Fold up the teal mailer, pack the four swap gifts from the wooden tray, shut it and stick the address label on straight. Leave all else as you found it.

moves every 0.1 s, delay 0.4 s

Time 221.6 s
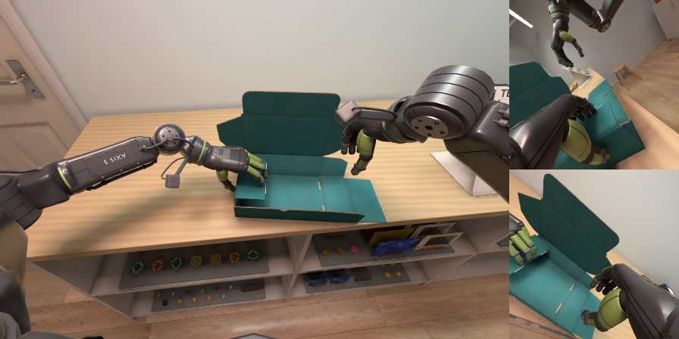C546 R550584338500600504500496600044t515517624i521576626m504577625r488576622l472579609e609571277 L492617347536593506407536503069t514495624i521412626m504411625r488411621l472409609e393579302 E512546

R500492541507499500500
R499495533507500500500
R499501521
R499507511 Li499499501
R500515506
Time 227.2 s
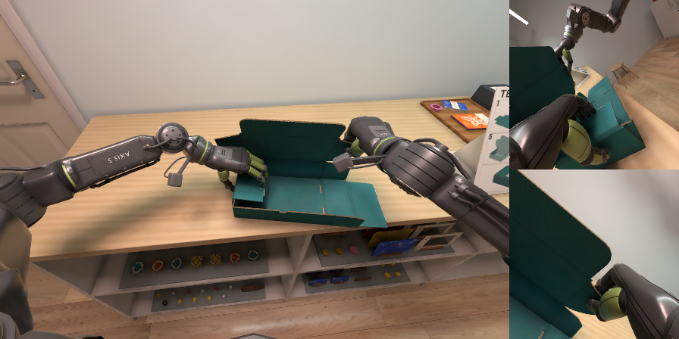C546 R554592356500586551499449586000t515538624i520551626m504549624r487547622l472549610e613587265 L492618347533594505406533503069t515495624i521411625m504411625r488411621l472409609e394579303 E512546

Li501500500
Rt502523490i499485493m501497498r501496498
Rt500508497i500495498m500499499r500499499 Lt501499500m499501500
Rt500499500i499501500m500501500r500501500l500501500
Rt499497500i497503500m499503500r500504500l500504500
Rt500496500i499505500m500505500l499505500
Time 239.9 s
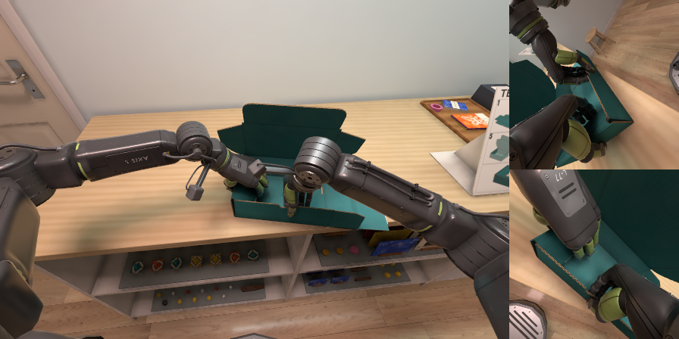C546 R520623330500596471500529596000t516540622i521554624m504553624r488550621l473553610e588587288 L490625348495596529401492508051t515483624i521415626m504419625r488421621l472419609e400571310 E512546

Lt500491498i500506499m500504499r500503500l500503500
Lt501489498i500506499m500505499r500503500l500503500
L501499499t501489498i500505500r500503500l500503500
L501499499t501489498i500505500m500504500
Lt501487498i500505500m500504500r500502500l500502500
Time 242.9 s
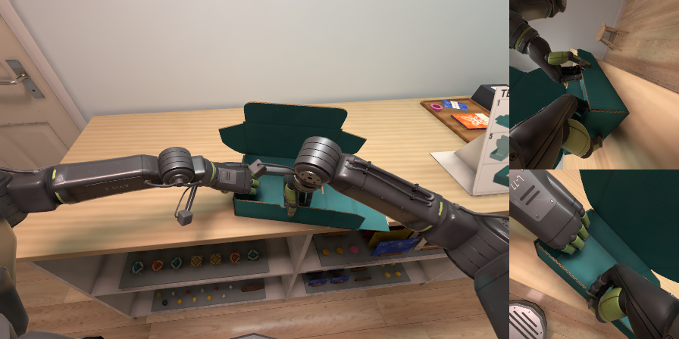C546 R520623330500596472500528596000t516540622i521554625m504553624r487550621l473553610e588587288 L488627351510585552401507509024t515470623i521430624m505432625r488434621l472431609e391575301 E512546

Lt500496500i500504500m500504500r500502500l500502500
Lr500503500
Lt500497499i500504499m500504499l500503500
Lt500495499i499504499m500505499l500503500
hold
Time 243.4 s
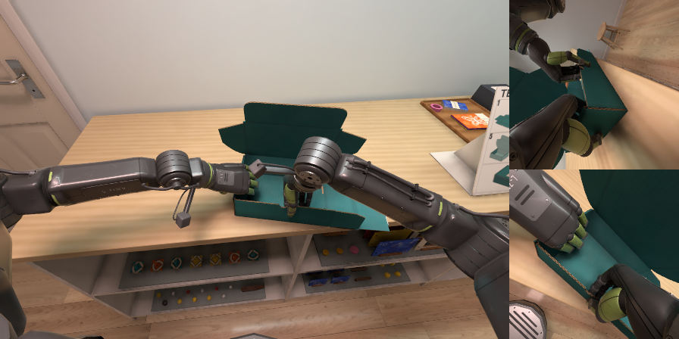C546 R520623330500596472500528596000t516540622i521554625m504553624r487550621l473553610e588587288 L487627351511584553401507509019t516466622i521431625m505432625r487434621l472432609e390575300 E512546

hold
Li500502500r500502499l500502500
Lt501493498i500503500m500504499
Lt502485494i500507498m500506498r500503499
Lt502482493i500508498m500507498
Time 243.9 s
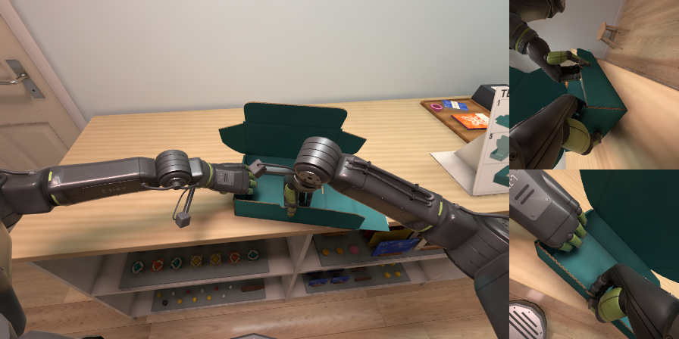C546 R520623330500596472500528596000t516540622i521554625m504553624r487549621l473553610e588587288 L487627351510584553401506509013t515463622i521435624m505436625r487436622l472436610e390575300 E512546

Lt502482493i500508498m500507498l501503499
hold
Lt502483493m500506498r501503499l500503499
Lt502482492i500506498m500507497
hold
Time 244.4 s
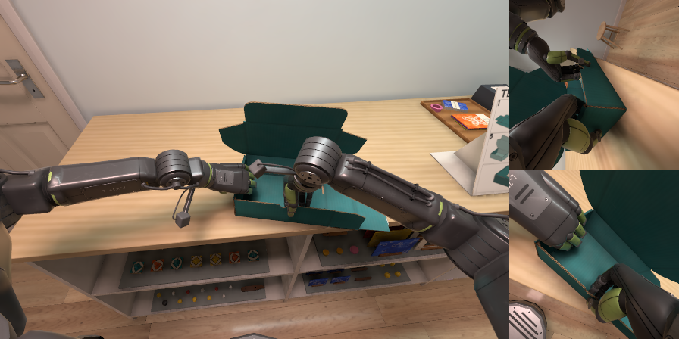C546 R520623330500596472500528596000t516540622i521554625m504553624r487549620l473553610e588587288 L487627351510584553401506509008t516461622i521439624m505438625r487437621l472438610e390575300 E512546

Lr500502500
Lm500506498
hold
Lt502484494i500505499
L502499498t502486495i500503499m500505498
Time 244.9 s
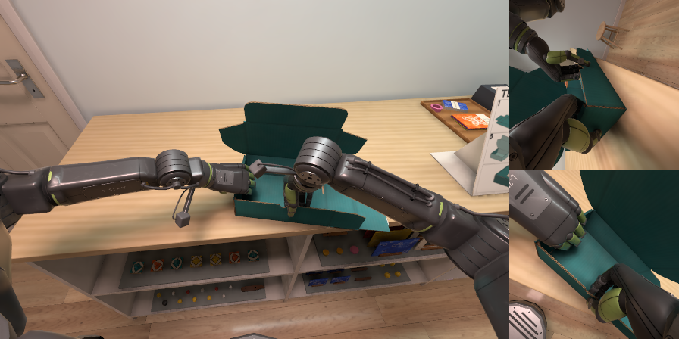C546 R520623330500596472500528596000t516540622i521554625m504553624r487549620l473553610e588587288 L487627351510584553401506509005t515460622i521441624m504440625r488438621l472438609e390575300 E512546

L502501498t502488496i500502500
L502502499500499499500t502489496i500501500m500504498
L501503499
L501505499t502490496l501502500
Rt500525488i499485493m501494497r501498499 L501506499t502490497i500501500
Lt502491497m500503499
L500505499r500501500
Li500500499
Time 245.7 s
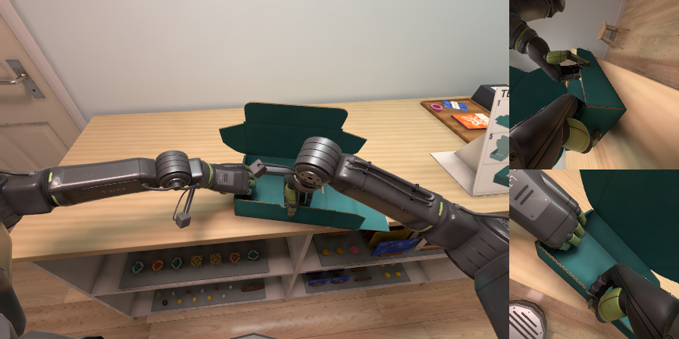C546 R521623330500596472500528596000t516540622i521554625m504553624r487550620l473553610e588587288 L487628351510584554401507509006t515461622i521441624m504440625r488439621l472438609e390575300 E512546

hold
Lt503492498i500499500
Lt502494498m500502499
Lt502495499i499501500
Lt502496499
Rt501525488i498485493m500495497r500499500 L501505498i500501500m500501500l500501500
hold
L500505499t503496499i500499500
L500505499r499500500l501502500
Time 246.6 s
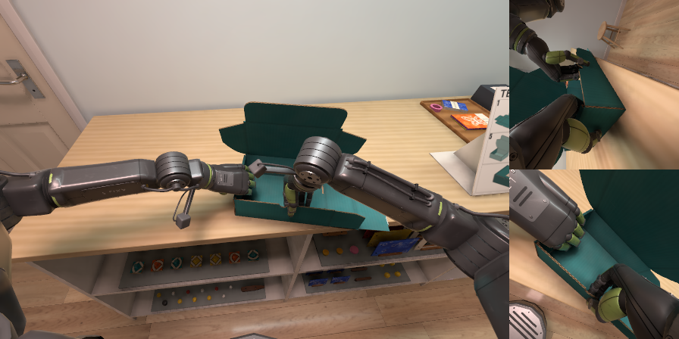C546 R520623331500596472501528596000t516540622i522554625m505553624r488550621l473553610e588587288 L487628351511583554401507509007t515461623i521440624m504440625r488438621l472438609e390575300 E512546

L500505498
hold
hold
Lr501501500
hold
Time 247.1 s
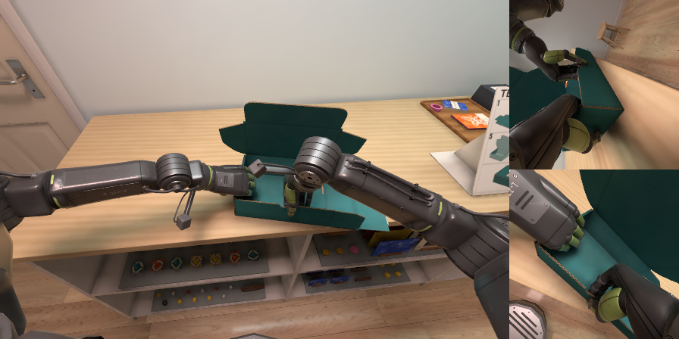C546 R520623330500596472501528596000t516540622i522554624m505553624r488550621l473553610e588587288 L487629351511584554401507509008t515462623i521440624m504440625r487438621l472438610e390576300 E512546

Lt502494498i500501500
Lt503487496i500504499m500504499r500502499l500503499
Rr500498499 L500502499t504482493i500507498m500505498
hold
Lt504483493m501505498l501503499
L500503499
L501504498
hold
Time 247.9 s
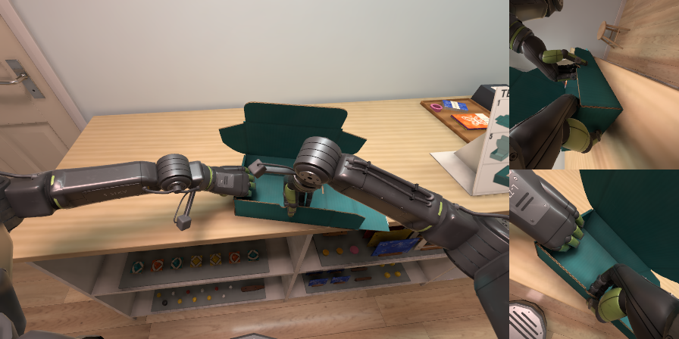C546 R520623330500596472501528596000t516540622i522554624m505553624r488550621l473553610e588587288 L487630351511584554401507509005t515461623i521441624m504440625r487439621l471438610e390576300 E512546

hold
L500505498t504484494
Lt503486495i500503499m500504499l501502500
L501506498t503488495r500501500
Lt503488496i500502500
L501507499t504489496m500503499l501503499
L500507499
L500507499t504490496
Lt504490497i500501499l501502500
hold
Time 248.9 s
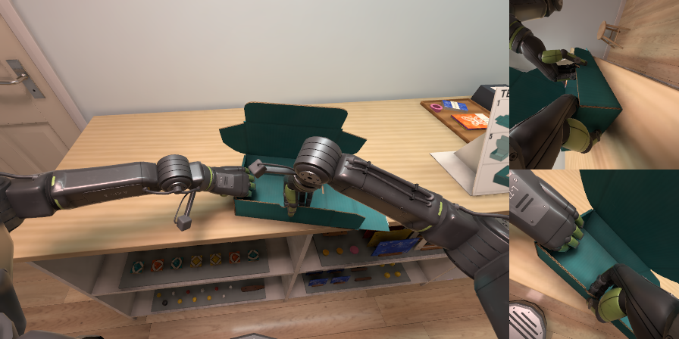C546 R521623331500596472501528596000t516540622i522554625m505553624r488550621l473553610e588587288 L487630351511583554401507509005t514461623i521442624m504441625r487439621l472438610e390576300 E512546

hold
L501502498t502495499i500501500m500501500l501501500
L501498498t500500499i500500501m500499500r500499500l500500499
L502496498t500502500i500498501m500498500r500498500l500498500
L502495498t500500499i500499500m500500499r500499500l500499500
L502494498t500501500i500498500m500499500r500498500l500498500
Lt500502499i500497499m500497499r500496500l500496500
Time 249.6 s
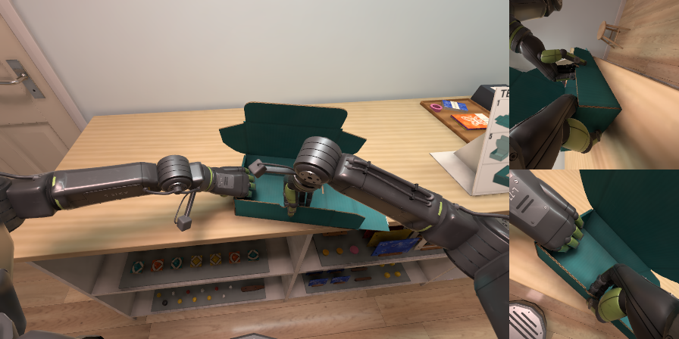C546 R520623331500596472500528596000t516540622i522554624m505553624r488550621l473553610e588587288 L487630351511583554401507509006t514462623i521441624m504440625r487439622l472438610e390577300 E512546

L501497499t500507501i500494500m500493500r500495500l500492500
Lt501509501i500493500m500494500
Lt501507501i500494500m500495500l501497500
Lm500499500
Rt501526487i498484493m500495498r501497499 Lm500502500
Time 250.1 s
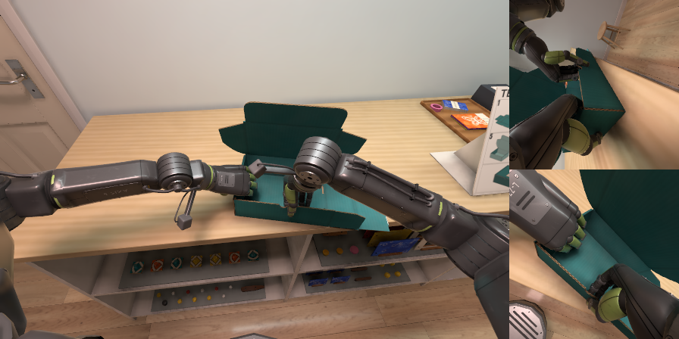C546 R520623330500596472500528596000t516540622i522554624m505553624r488550621l473553610e588587288 L487629351510584553401507509013t514466623i521438625m504437625r487436622l472436609e390576300 E512546

hold
Li500501501m500503500
Li500502501
Rt502526487i500486493r500498499 Li500503500m500503499
hold
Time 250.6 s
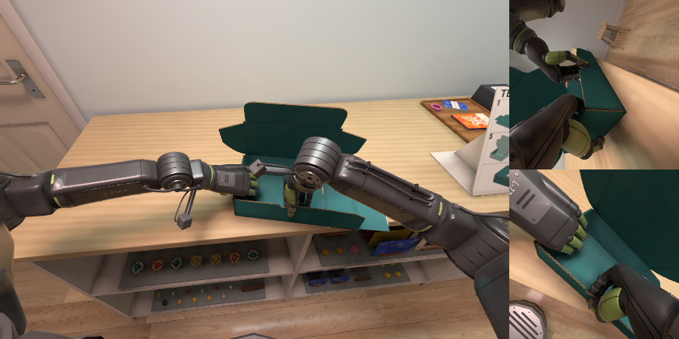C546 R520623330500596472500528596000t516540622i522554624m505553624r488550621l473553610e588587288 L488628351511584553401507509030t515474624i521428625m504430625r487432622l473430610e390576300 E512546

hold
Ri498484493 L500499499
Lt500497501m500501500r501505500l500505500
Ri500486494r501497499 L499499501500501500500i499500500m500501500
Ri503489496 L499499502500502500500t500496500i499500500m500501500r500505500l500506500
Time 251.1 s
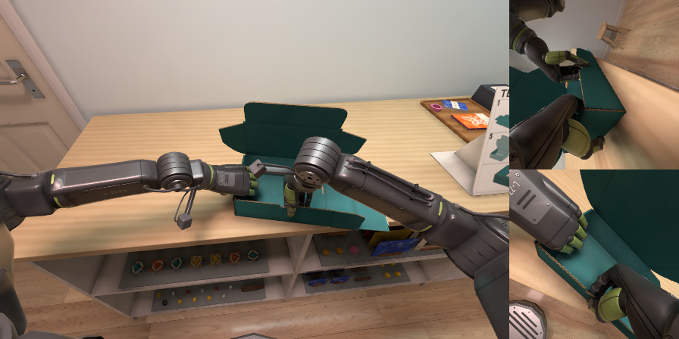C546 R520623330500596472500528596000t516540622i521554624m504553624r488549621l473553610e588587288 L488628351510584553401507509029t515474624i521430625m504432625r487432622l473430610e390576300 E512546

Lt500495500i501500500m500500499r500500499l500506500
Rt501526487i500486494r500498499 L499499501t500495500i501500500m500499500l500506500
L499501501t500496500r500499500l500506500
Rt500519491i500489495m500496498 L499502500t500495500l500501499
R500502498t500507498i499496499m500499500r500499500 L499502499t500495500
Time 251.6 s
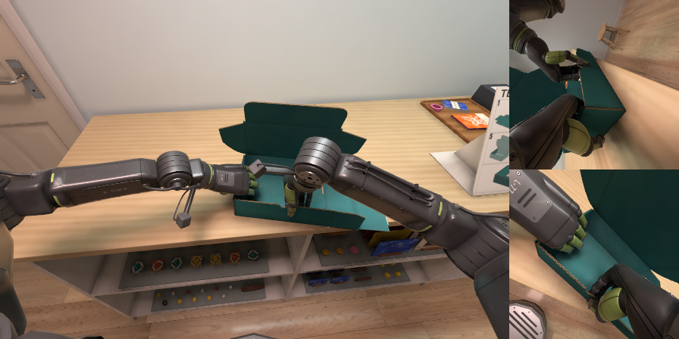C546 R520623330500596472500528596000t516540622i520554624m504553624r488549621l473553610e588587288 L487628351511584553401507510026t515472625i520430625m504432625r488435622l473435610e390576300 E512546

R499502497t500499500i499501500m500501500r500501500l500501500 Lt500495500
R499501497t500497500i499504500m500504500r500503500l500504500 Lt500495498i499503499m500502499r500502499l500497500
R499501497t500501499i500501500m500501500r500501500l500501500 Lt502484493i499509498m500505498r500504499
R500499497t500500499i500502500m500502500r500503500l500502500 Lt503473487i499515496m500508497
R501496497t500492500i500509500m500510500r501514500l499511500 Lt504473487i500514496m500508498r501505499
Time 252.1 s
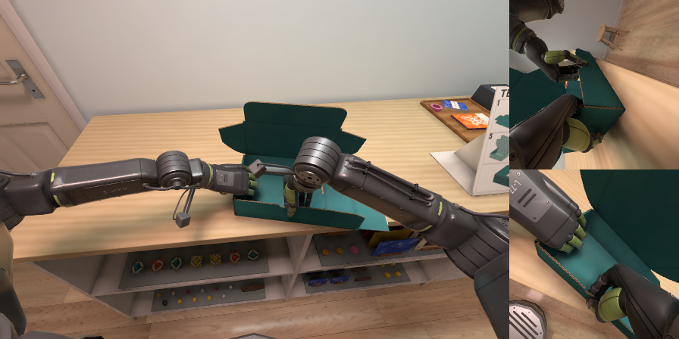C546 R520623330500596472500528596000t517539622i520554625m504553624r488549621l473553610e588587288 L487629351512584553401507511020t515465625i521430625m504431625r487433622l472438609e390576300 E512546

R502491497503502500500t499478501i500517500m500515500r500526501l500522500 Lt503479490r501506498l500503499
R503487496506504500500t499482502i501521500m500513501r500521501l500520500 L502498499i500510497l501505499
R504481495507505500500i501512500m500512501r499512500 Li499511496m500506498
R505476496507505500500m500509501l500505499 Lt502480490r500504499l500503500
R507473496507504499500i501499500m500507500e505486503 Li499512496
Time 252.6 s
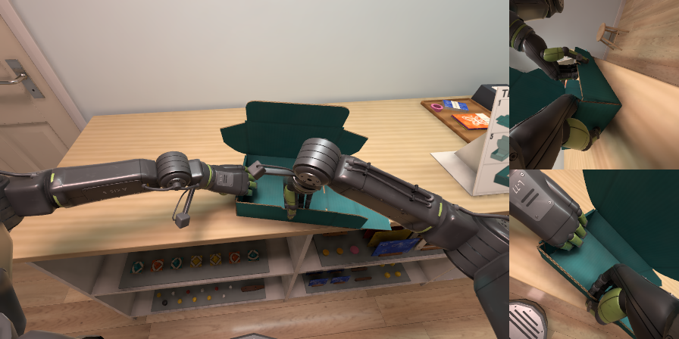C546 R520623329500596471500529596005t516537622i520557625m504556624r488552621l473556610e588587287 L487629351511584553401507510005t515456621i521437624m504435624r487435621l472434609e390576300 E512546

R509473497506504499500m500502500e509479503
R512474498506502500500i500499501e514475500 Ll500501500
R516475498507500500500m500499500
R523475498507499499500m500499500
R529473499507499499500
